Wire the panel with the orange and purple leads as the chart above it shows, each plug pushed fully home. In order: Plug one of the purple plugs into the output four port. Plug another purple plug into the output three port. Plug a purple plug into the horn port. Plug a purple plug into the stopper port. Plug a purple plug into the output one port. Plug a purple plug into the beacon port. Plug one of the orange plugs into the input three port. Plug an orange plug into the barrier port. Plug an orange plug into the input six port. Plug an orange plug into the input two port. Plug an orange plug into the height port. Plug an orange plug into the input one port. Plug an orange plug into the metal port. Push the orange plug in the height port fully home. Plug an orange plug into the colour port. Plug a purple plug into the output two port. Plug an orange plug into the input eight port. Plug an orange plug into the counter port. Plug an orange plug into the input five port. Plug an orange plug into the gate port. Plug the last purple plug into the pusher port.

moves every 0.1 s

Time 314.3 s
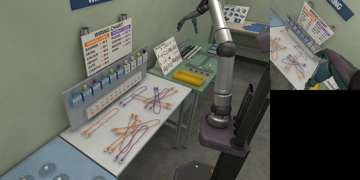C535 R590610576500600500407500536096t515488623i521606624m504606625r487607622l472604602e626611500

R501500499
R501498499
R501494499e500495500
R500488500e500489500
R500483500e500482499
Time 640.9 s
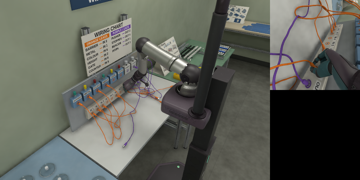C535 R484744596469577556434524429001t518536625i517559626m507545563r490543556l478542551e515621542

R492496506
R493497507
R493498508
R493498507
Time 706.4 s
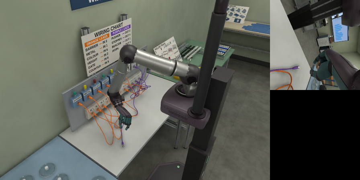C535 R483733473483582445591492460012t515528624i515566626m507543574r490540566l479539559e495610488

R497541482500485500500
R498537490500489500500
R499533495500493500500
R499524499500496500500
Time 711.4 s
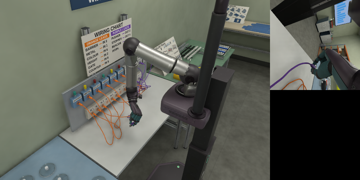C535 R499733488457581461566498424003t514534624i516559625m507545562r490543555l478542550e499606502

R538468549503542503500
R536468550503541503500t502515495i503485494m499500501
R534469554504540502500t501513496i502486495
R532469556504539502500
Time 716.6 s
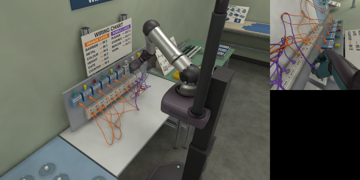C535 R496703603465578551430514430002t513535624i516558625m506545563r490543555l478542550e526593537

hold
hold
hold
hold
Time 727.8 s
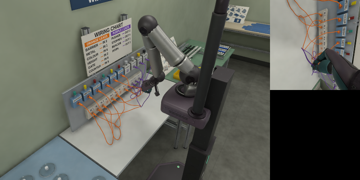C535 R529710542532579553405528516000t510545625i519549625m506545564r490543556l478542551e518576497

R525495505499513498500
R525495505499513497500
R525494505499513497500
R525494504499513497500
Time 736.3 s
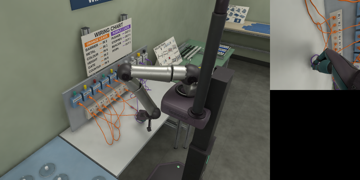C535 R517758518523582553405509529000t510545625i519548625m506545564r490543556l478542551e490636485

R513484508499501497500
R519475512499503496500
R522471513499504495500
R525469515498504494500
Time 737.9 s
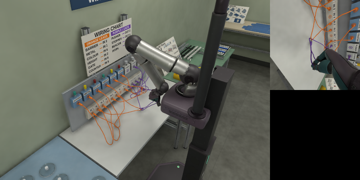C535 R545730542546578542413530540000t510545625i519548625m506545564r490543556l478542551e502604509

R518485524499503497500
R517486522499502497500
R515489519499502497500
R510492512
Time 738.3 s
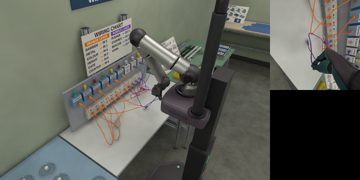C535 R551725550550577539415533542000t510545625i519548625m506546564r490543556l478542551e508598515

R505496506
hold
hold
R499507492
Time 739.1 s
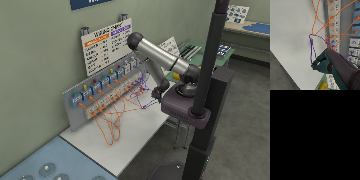C535 R549731545551577539416534542000t510545625i519548625m506546564r490543556l478542551e503605512

R491531472
R492531475
R494531478
R495531479
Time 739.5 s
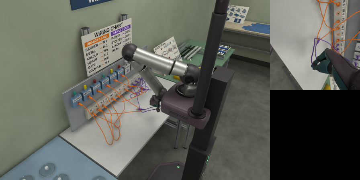C535 R546742536551577539416534542000t510545625i519548624m506546564r490543556l478542551e496618505

R496530480
R496530482
R496529485
R497527487
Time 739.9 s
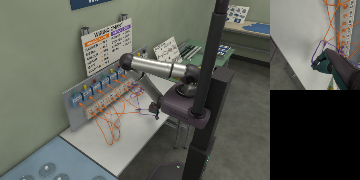C535 R544752530551577539416534542000t510545625i519548624m506546564r490543556l478542551e492630500

R497523489
R498515492
hold
hold
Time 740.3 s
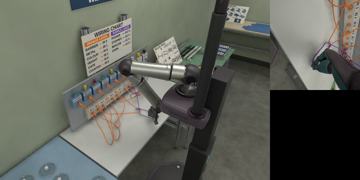C535 R543758527551577539416534542000t510545625i519548624m506546564r490543556l478542551e491636497

hold
Ri501486494
Rt506509497i500492497m500499501r500499502l500499501
Rt506493500i499505500m500498506r500499504l500499503
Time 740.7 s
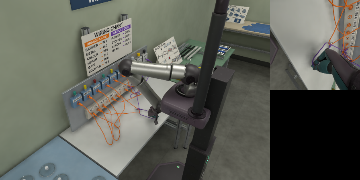C535 R543758527551577539416534542000t509545625i517548625m506545564r490543556l478541551e491636498

Rt507487500i498514501m500497507r500497507l501497506
Rt506484500i497519502m500499508r500498508l501498507
Rt503488499i497515500m500500505r500499505
Rt500494500i499506500r500500502
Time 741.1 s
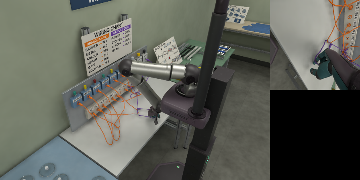C535 R543758527551577539416534542009t515530624i515564626m506543573r490540565l479539559e491636498

Rr500500501
Rr500500501
R501499500t500501500i500499500
R501496501
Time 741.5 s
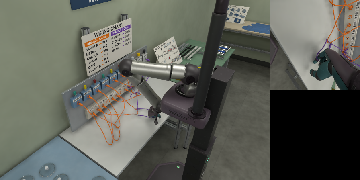C535 R543758527551577539416534542011t515528625i515565626m506543574r490540566l479539559e491636498

R501488501
R500479503499499500500
R498468508498495500500
R495460517497490501500
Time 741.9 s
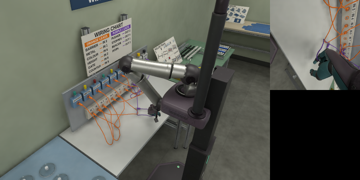C535 R543752528550577539415535540010t515529624i515565626m506543574r490540566l479539559e492629498

R488461529494481502500
R483465540492473503500
R479472546491467503500
R479476548491463503500e540453555
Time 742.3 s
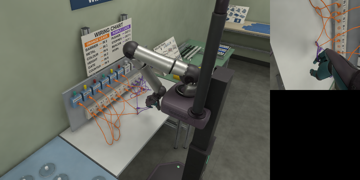C535 R536740539537582545407535513010t515529624i515565626m506543574r490540566l479539559e499612511

R479479544492461503500e542460550
R480481539493460504500
R483484532495460506500
R486489525496460508500
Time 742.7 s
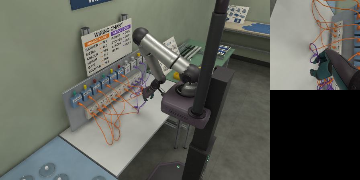C535 R528734553511587549410530467010t515529624i515565626m506543574r490540566l479539559e512600526

R489493516496459511500
R490497509495459514500
R492502502494460516500
R494506497492461517500
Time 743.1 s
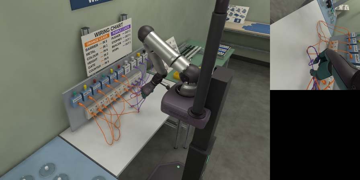C535 R522732557476588542433516428010t515529624i515565626m506543574r490540566l479539559e520602537

R494513495490462517500
R494518496489463516500
R494527497490468513500
R496533498492474509500
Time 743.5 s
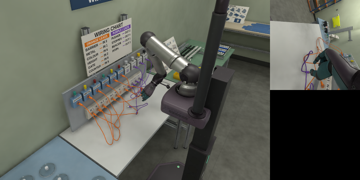C535 R519738555447584514469497405010t515529624i515565626m506543574r490540566l479539559e523616548

R498534499495483505500
R501529500498490502500
R502518500
R501509499
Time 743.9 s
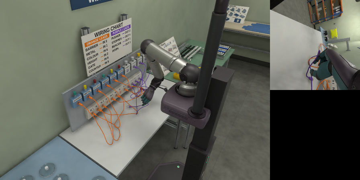C535 R518748555443582502485491402010t515529624i515565626m506543574r490540566l479539559e524628551

hold
hold
hold
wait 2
R503500497500502498500
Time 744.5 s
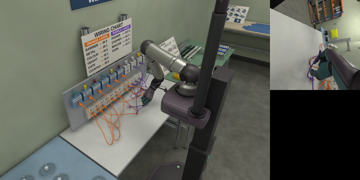C535 R518749555443582502485492402010t515529624i515565626m506543574r490540566l479539559e523629551

R505501495499505495500
R507503494498507492500
R507504494498508490500
R507504493497509490500
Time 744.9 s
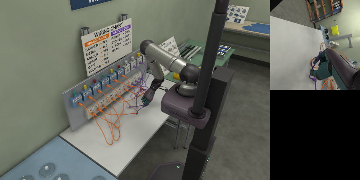C535 R520750553449586504478491403010t515529624i515565626m506543574r490540566l479539559e522628550

R507503493497509490500
R507503493497508491500
R506503494498507492500
hold
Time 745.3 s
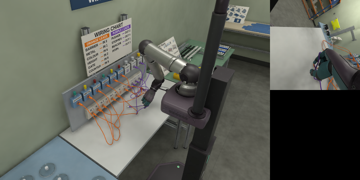C535 R523752551460591506467492406010t515529624i515565626m506543574r490540566l479539559e520627548

R503501497
R502500499500501499500
hold
hold
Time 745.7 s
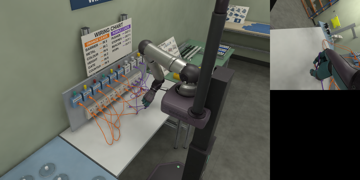C535 R523752551462592506465492407010t515529624i515565626m506543574r490540566l479539559e520627548

hold
Rt500505500i500495500
hold
Rt500505500i500494500
Rt500505500i501494500
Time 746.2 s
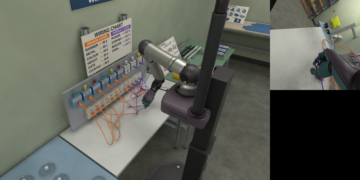C535 R523752551462592506465492407003t515533624i516560626m506543574r490540566l479539559e520627548

Rt500504500i501494500
Rt500504500i501494500
Rt500505500i501494500
Rt500505500i501494499
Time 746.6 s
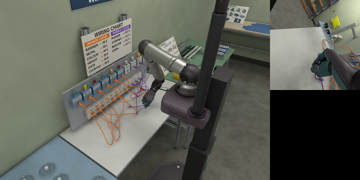C535 R523752551462592506465492407000t515538625i517553626m506543574r490540566l479539559e520627548

Rt500505500i501494498
Rt500506500
Rt500507499
Rt500507499i500497499
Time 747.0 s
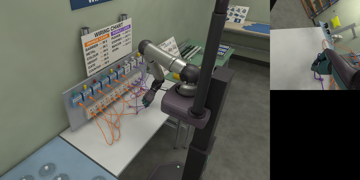C535 R523752551462592506465492407000t515541626i517552626m506543574r490540566l479539559e520627548

Rt501508497i501493498r500500499
Rt501513495i502487496m500500497r500500497l500501498
R502500500t502518493i503481492l501500497
R510499501500498501500m500500497r500500497l501501497
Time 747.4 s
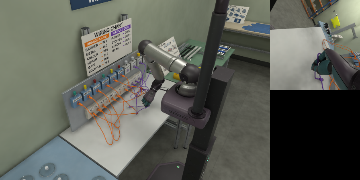C535 R523752551462592506465492407000t515543625i518552626m506543572r490540564l479539558e520627548

R520499503500497501500m500500497r500500497l501501498
R530499505500495502500t502517494i501483493m500500497r500500497l500500498e509509509
R534500507501495502500m500500497r500500497l500500498e512510511
R536501506501495502500m500500497r500500497l500500498
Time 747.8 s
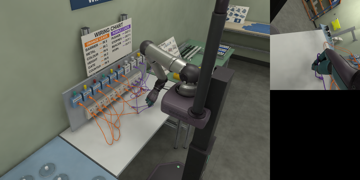C535 R532752552460592505469492405000t514543625i516552626m506543568r490540560l479540555e523630551

R535502505501495502500m500500497l500501498
R535503504500495502500m500500497r500501498l500501498
R534504505500495503500l500501498
R534504506500495502500m500501498r500501498
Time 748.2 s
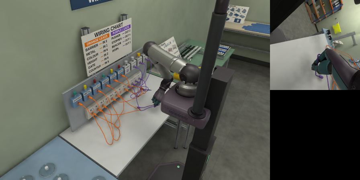C535 R543753554458591503475491404000t514543625i517551626m506543564r490541558l478541552e529633556

R532505507501495502500r500501499l500501499
R530505507501495502500
R529506507501496502500m500501499r499502499
R529506507500496501500
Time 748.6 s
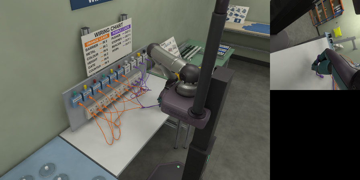C535 R554755557455589501481492402000t514543625i517552626m506545563r490542556l478542551e535638560

R529506507500496501500
R529506507500496501500
R528507507501496502500
R527506506501496502500
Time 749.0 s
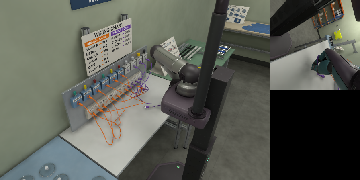C535 R563757560454589499485491401000t514543625i517552626m506545563r490543556l478542551e541642563

R525504505501497502500
R519502503
hold
R505500500500499500500
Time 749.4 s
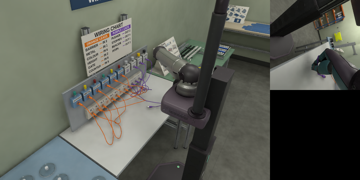C535 R569758562453588498488492401000t514543625i517552626m506545562r490543556l478542551e545645565

hold
hold
hold
R499499490501501500500
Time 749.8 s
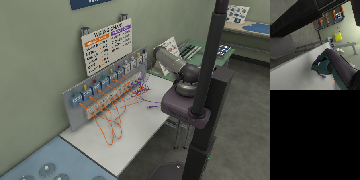C535 R569758562453588498488491401000t514543625i517552626m506545562r490543556l478542551e545645565

R495499481502502500500
R490498471502504500500
R487499467503504500500
R484500465503505500500
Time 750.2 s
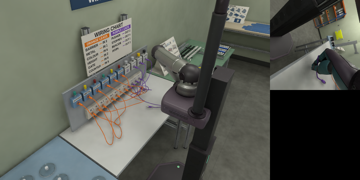C535 R566758553453588503483494402000t514543625i517552626m506545562r490543556l478542551e542643563

R482500466503505500500
R483500468502505500500
R484500471502505500500
R484500473502505500500
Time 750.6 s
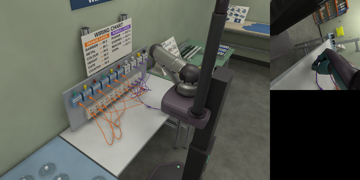C535 R560758543454588508477497403000t514543625i517552626m506545562r490543556l478542551e539640562

R482500474502505500500
R483500476502504500500
R485501479502503500500
R490501486501502500500
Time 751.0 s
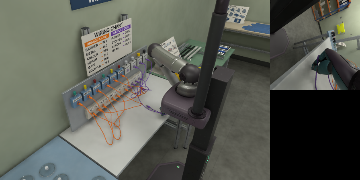C535 R554759535455588513473500404000t514543625i517552626m506545562r490543556l478542551e536638560

hold
hold
hold
Ri503483493
Rt502507497i501493497m500499503r500499502l500499501
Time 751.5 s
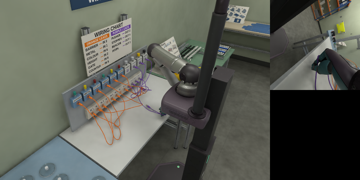C535 R554759534455588513472500404000t514543625i517552626m506545562r490543556l478542551e535638560

Rt502488500i499514501m500498507r500499504l501498505
Rt501476500i498523500m500500508r501497507
Rt501479500i498523500m500500510r500498507l501498506
Rt500483499i499521498m500500506r500499505l500499504
